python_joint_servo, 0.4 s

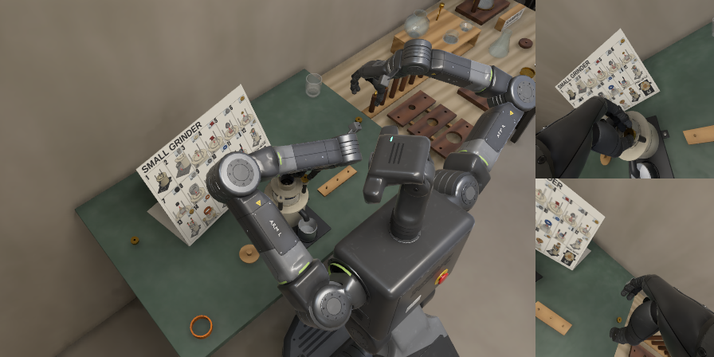R joints 146 77 -107 122 -88 83 -139, 407 -322 1091, 0 0 -100, 100 8 0, 60, tips 15 9 125, 24 84 126, 6 84 126, -10 41 66, -21 39 60. L joints 126 4 -97 116 85 -95 127, 364 -46 996, 1 0 -100, -96 -29 -1, 11, tips 15 -34 124, 23 -60 126, 7 -59 124, -10 -40 66, -22 -39 59. Torso joints 229. Base. Camera -160 529 2078, 44 -37 -82, -65 -76 -1
right.servo_j([2.546, 1.337, -1.876, 2.123, -1.536, 1.440, -2.434])
right.gripper.move(0.060)
right.move_thumb(0.015, 0.009, 0.125)
right.move_index(0.024, 0.084, 0.126)
right.move_middle(0.006, 0.084, 0.126)
right.move_ring(-0.010, 0.041, 0.066)
right.move_little(-0.021, 0.039, 0.060)
left.servo_j([2.204, 0.076, -1.696, 2.031, 1.492, -1.659, 2.210])
left.gripper.move(0.011)
left.move_thumb(0.015, -0.034, 0.124)
left.move_index(0.023, -0.060, 0.126)
left.move_middle(0.007, -0.059, 0.124)
left.move_ring(-0.010, -0.040, 0.066)
left.move_little(-0.022, -0.039, 0.059)
torso.move(0.229)
base.move(0.000, 0.000, 0.000)

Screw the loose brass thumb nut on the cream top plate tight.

right.servo_j([2.546, 1.339, -1.876, 2.121, -1.536, 1.439, -2.438])
right.gripper.move(0.061)
left.servo_j([2.054, 0.394, -1.637, 2.183, 1.301, -1.178, 1.243])
left.gripper.move(0.012)
left.move_index(0.024, -0.060, 0.125)
left.move_middle(0.006, -0.061, 0.126)
left.move_ring(-0.011, -0.040, 0.066)
left.move_little(-0.021, -0.040, 0.060)
